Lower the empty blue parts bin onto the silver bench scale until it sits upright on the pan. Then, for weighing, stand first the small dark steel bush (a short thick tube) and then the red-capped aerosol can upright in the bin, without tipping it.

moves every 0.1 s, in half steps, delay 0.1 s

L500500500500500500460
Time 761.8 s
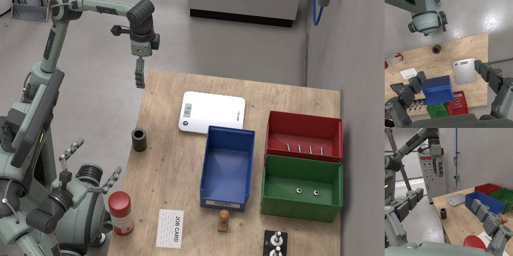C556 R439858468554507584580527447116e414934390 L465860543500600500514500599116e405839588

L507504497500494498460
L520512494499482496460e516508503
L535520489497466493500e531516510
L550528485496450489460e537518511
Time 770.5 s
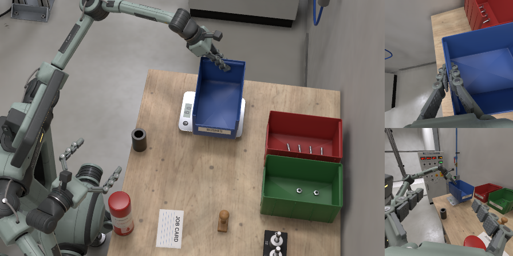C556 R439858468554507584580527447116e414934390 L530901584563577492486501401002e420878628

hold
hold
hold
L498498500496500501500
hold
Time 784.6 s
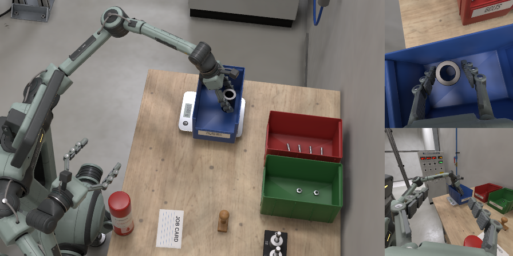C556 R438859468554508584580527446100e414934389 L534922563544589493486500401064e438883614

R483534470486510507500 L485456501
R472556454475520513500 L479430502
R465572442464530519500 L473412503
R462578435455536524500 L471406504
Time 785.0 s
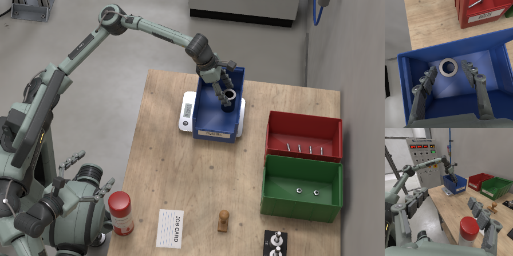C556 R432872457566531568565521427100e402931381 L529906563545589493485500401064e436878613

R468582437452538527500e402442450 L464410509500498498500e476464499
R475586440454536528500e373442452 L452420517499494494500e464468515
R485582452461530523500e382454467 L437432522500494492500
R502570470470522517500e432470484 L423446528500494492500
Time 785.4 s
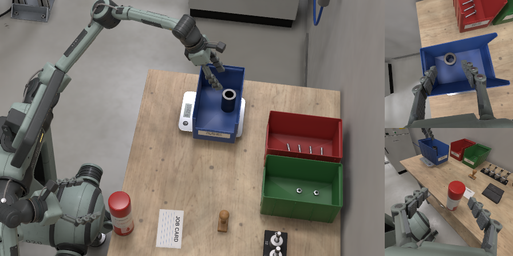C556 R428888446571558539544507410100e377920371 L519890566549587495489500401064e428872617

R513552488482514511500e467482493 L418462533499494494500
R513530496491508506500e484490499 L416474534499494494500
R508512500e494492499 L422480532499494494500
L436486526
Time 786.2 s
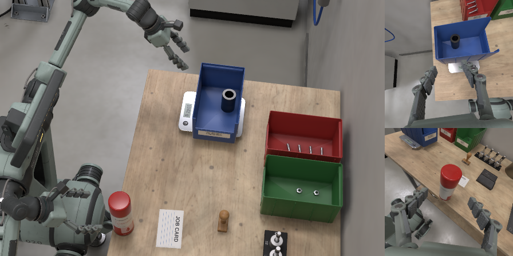C556 R430896444570565528537500407100e372918370 L494882576555583497494500400064e412876632

hold
hold
hold
R509508504
R518518510
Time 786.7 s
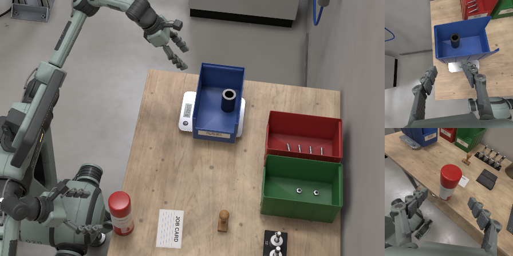C556 R431896445570565529537500407100e372918370 L494882576555584497494500400064e412876632

R536534515498500500500
R551548520
R560556524
R558554524
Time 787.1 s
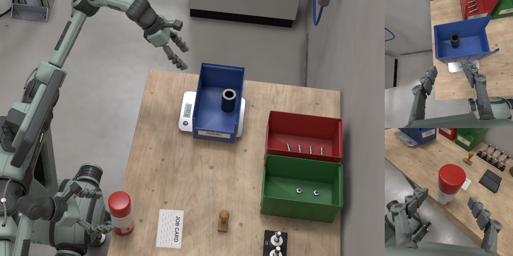C556 R441906449570566528537500407100e377922371 L494882576555584497494500400064e412876631

R549546522
R538536516 L500500502
R525524509
R513514505
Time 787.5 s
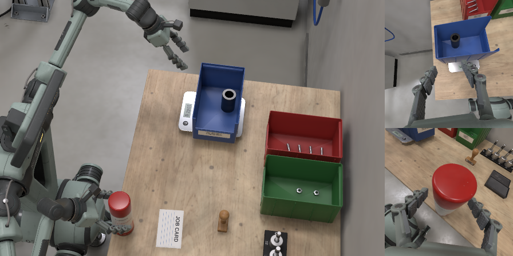C556 R450915452570566528537500407100e382926373 L494882576555584497494500400064e412876632

R505506503
hold
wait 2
R500498500500500500460
R500500500500500500460
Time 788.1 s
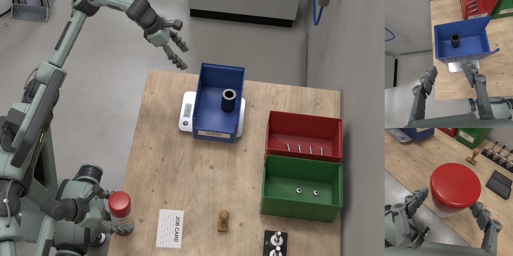C556 R450915453570565528537500407100e382927373 L494882576555584497494500400064e412876632

R500500500500500500460
hold
R500500500500500500460
R500500500500500500460
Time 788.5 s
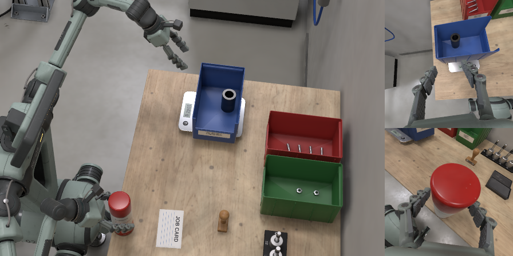C556 R450915453570565528537500407077e382927373 L494882576555584497494500400064e412876632

R500500500500500500460
R500500500500500500490
R500500500500500500490
R500500500500500500490
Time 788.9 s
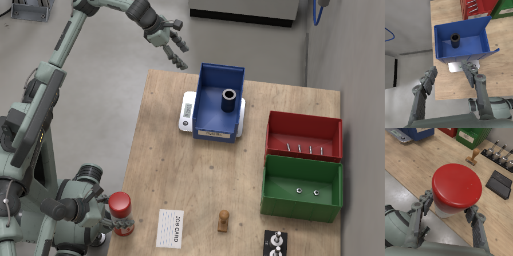C556 R450915453570565528537500407064e382927373 L494882576555584497494500400064e412876632

R500496500
R500486500
R505464505
R513444515
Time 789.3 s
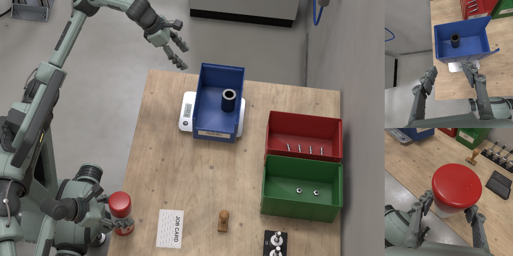C556 R451913453570566528537500407064e387925374 L494882576555584497494500400064e412876632

R528434534
R544438558
R553444572e597438556
R557446574e575432554
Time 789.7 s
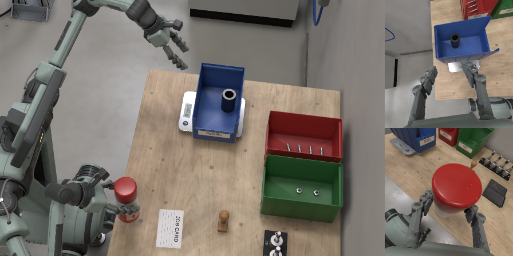C556 R458900462570566528537500407064e410915385 L494882576555584497494500400064e412876632

R557446572e568440558
R557446572e564444566
R557446572e547436560
R559448573e539438561
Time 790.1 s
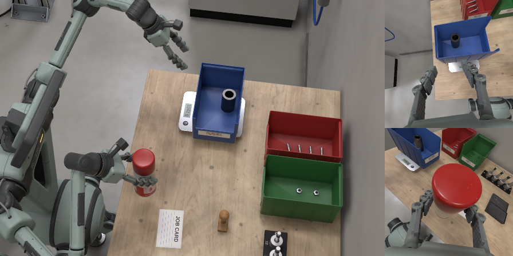C556 R472887481570566527537499407064e423900399 L494882576555584497494500400064e412876631

R559450575e540450567
R561456575
R563460576
R562462578
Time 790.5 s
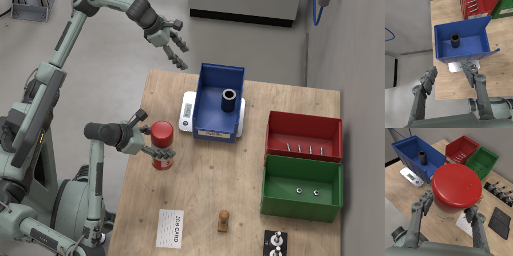C556 R484878495570566527537499407064e432890415 L494882576555584497494500400064e412877631

R564468580
R565474582
R565482582
R565488582
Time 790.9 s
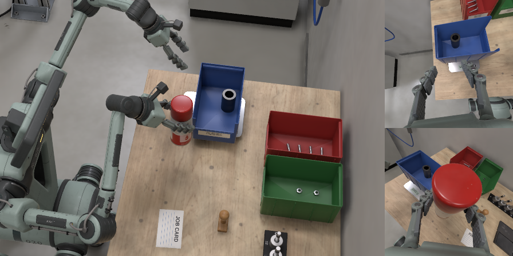C556 R498872513570566527537499407064e437883434 L494882576555584497494500400064e412877631

R568494581
R568496581
R566500580
R561504575
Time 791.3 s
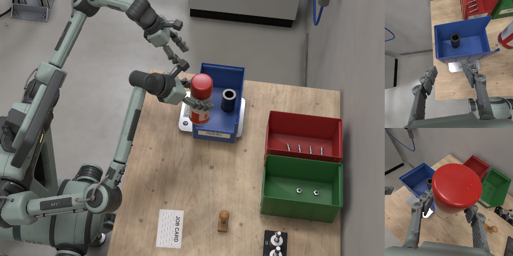C556 R514872534570567527537499407064e439879455 L494882576555584497494500400064e412877631

R550508559
R531512537
R517510516
R507506504
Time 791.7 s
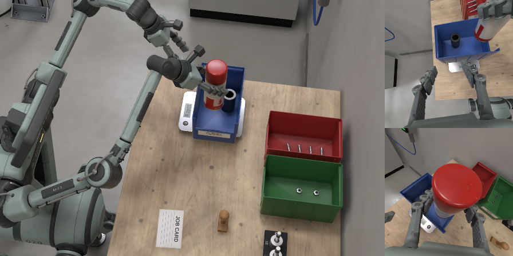C556 R522874543570566527537499407064e438879467 L494882576555584497494500400064e412877631

hold
hold
hold
R500508500
R502522500
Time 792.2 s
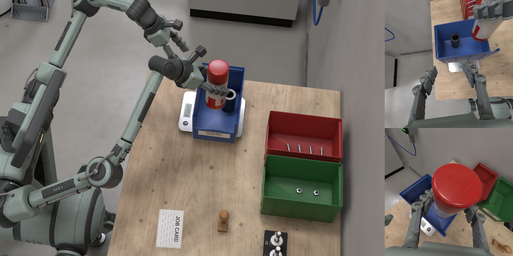C556 R522875543570565528537500407064e439880466 L494882576555584497494500400064e412877631

R506548501
R510568502
R513584505
R513590505500500502500
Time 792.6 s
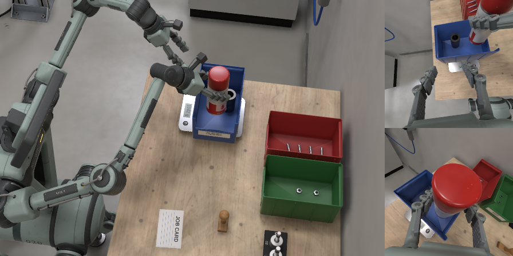C556 R524889544571565528537500407064e443888462 L494882576555584497494500400064e412877631

R509580504
R505568503
R504550501
R502536500
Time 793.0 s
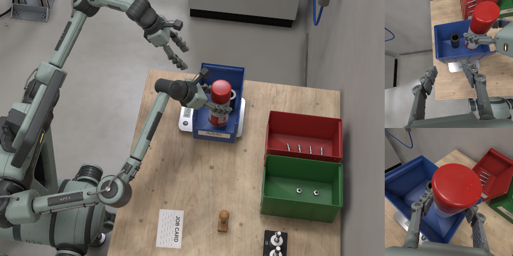C556 R526904545570566528537500407064e445897458 L494882576555584497494500400064e412877631

R500524500
R498518502
R498510500
R498504500
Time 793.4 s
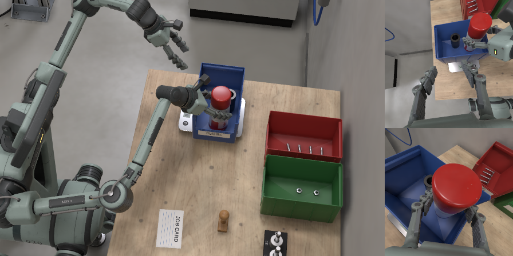C556 R526909545570565528537500407064e446899457 L494882576555584497494500400064e412877631

R500504498
hold
hold
R500506500500502500520
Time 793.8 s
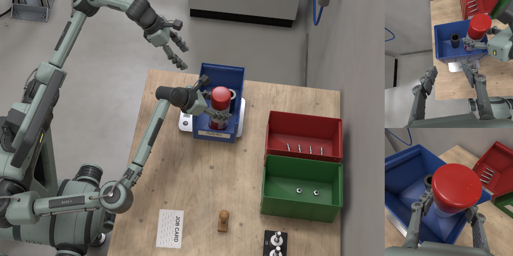C556 R526909545570565528537500407064e446899457 L494882576555584497494500400064e412877631

hold
hold
hold
hold
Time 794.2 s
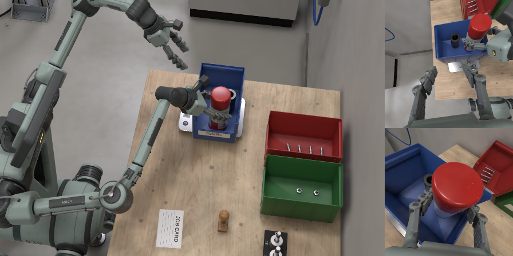C556 R526910545571565527536500407084e446900457 L494882576555584497494500400064e412877631

hold
R496496497
R489488494
R472472488
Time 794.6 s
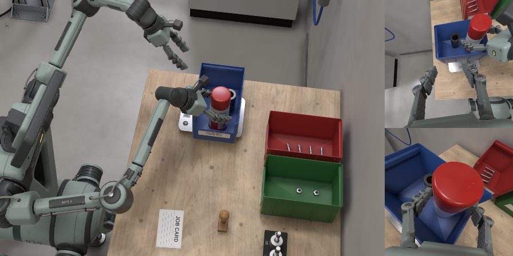C556 R525910544571565527536500407084e446899456 L494882576555584497494500400064e412877631

R451452480e496482477
R434440475
R424436471
R416442469
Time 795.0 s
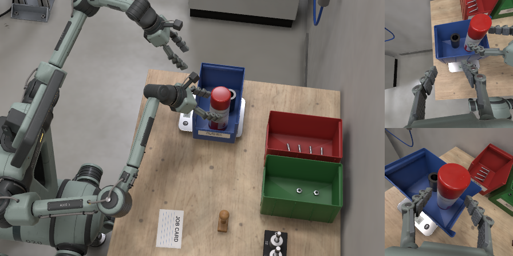C556 R514899540571565528536500407084e444894449 L494882576555584497494500400064e412877632

R411452466
R407464463
R405474463
R420480470
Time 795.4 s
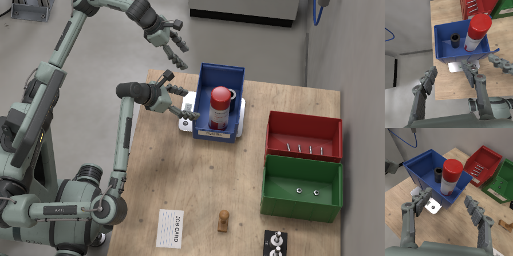C556 R494889532571565528536500407084e441889439 L494882576555584497494500400064e412877632

R447488479
R472496488
R489498496
hold
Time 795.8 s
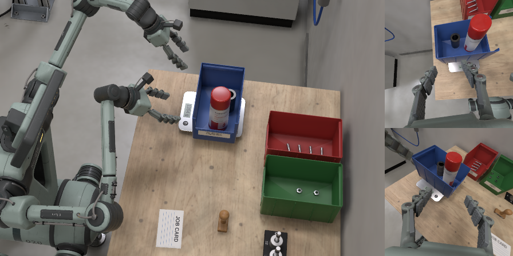C556 R484887528571565528536500407084e440887436 L494882576555584497494500400064e412877632

hold
hold
hold
hold
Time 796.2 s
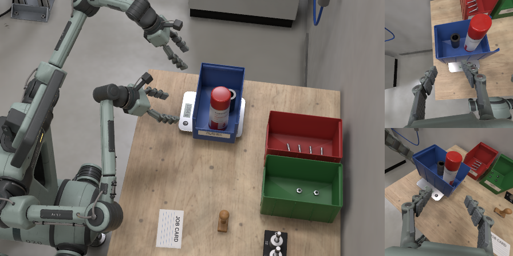C556 R483887528571565527536500407084e440887436 L494882576555584497494500400064e412877632

hold
hold
hold
hold
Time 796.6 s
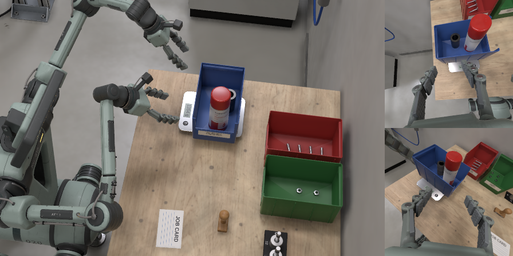C556 R483887528571565527536500407084e440887436 L494882576555584497494500400064e412877632

hold
hold
hold
hold
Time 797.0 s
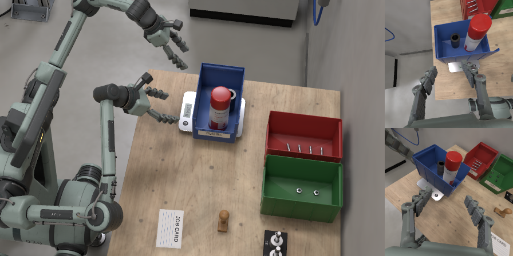C556 R483887528571565527536500407084e440887436 L494882576555584497494500400064e412877632

done
